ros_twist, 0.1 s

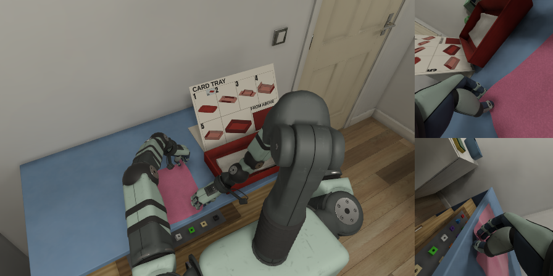R 402 -20 17, 24 19 -95, -1 98 19, 13, tips 12 27 104, 17 52 105, 3 52 105, -11 52 102. L 620 -33 17, 9 9 -99, -14 99 7, 3, tips 12 -31 104, 17 -46 104, 3 -49 105, -11 -47 102. Base. Camera -88 207 911, 63 -32 -71, -45 -89 0

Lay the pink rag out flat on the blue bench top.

right_twist: {linear: {x: 0.008, y: -0.016, z: -0.001}, angular: {x: -0.11, y: 0.13, z: 0.03}}
right_gripper: {position: 0.017}
right_thumb: {thumb_x: 0.001, thumb_y: 0.012, thumb_z: 0.000}
right_index: {index_x: 0.000, index_y: -0.020, index_z: -0.001}
right_middle: {middle_x: 0.000, middle_y: -0.013, middle_z: -0.002}
right_ring: {ring_x: 0.000, ring_y: -0.018, ring_z: 0.000}
left_twist: {linear: {x: 0.002, y: -0.011, z: -0.001}, angular: {x: -0.06, y: 0.02, z: 0.00}}
left_gripper: {position: 0.010}
left_thumb: {thumb_x: 0.000, thumb_y: -0.017, thumb_z: -0.004}
left_index: {index_x: 0.008, index_y: 0.021, index_z: 0.010}
left_middle: {middle_x: 0.000, middle_y: 0.009, middle_z: -0.003}
left_ring: {ring_x: 0.000, ring_y: 0.000, ring_z: 0.000}
cmd_vel: {linear: {x: 0.000, y: 0.000}, angular: {z: 0.00}}
